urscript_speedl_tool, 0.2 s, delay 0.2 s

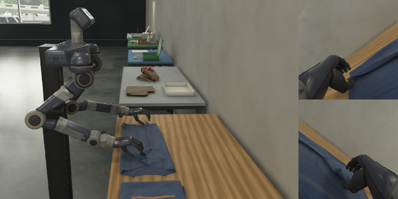R -61 723 1489, 62 78 7, 78 -62 8, 39, tips 14 20 125, 21 74 125, 4 74 125, -12 74 122, -28 76 110. L -17 731 1985, 62 78 6, -78 62 -8, 34, tips 14 -23 125, 21 -71 125, 4 -71 126, -12 -72 121, -28 -74 109. Base. Camera 1572, 0 28 96, 100 -1 0

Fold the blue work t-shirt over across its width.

speedl(in_tool([-0.007, 0.026, -0.075, 0.22, -0.01, 0.00]), a=5) # right
rq_move(131) # right
set_thumb([0.000, 0.000, 0.000]) # right
set_index([0.000, 0.000, 0.000]) # right
set_middle([0.000, 0.000, 0.000]) # right
set_ring([0.000, 0.000, 0.000]) # right
set_little([0.000, 0.000, 0.000]) # right
speedl(in_tool([0.002, -0.017, -0.083, -0.21, 0.01, 0.00]), a=5) # left
rq_move(142) # left
set_thumb([0.002, 0.006, 0.000]) # left
set_index([0.000, -0.006, 0.000]) # left
set_middle([0.000, -0.006, 0.000]) # left
set_ring([0.000, -0.006, 0.000]) # left
set_little([0.000, -0.006, 0.000]) # left
set_base([0.000, 0.000, 0.00])
